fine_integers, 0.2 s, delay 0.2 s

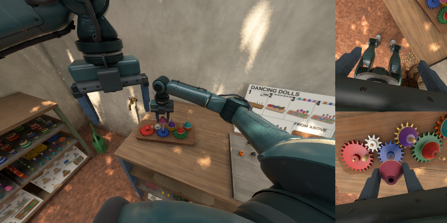R 531 -182 134, 0 0 -100, -41 -91 0, 42. L 352 -14 376, 0 0 -100, 0 -100 0, 110. Base. Camera 109 -33 549, 72 -30 -62, -39 -92 0
53080,-18243,13443,30681,-6613,2,4180,35204,-1414,37649,-31415,-6,3,11000,0,0,0

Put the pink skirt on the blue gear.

53084,-18238,12734,30687,-6614,-5,3461,35208,-1414,37651,-31415,-7,3,11000,2,-1,0
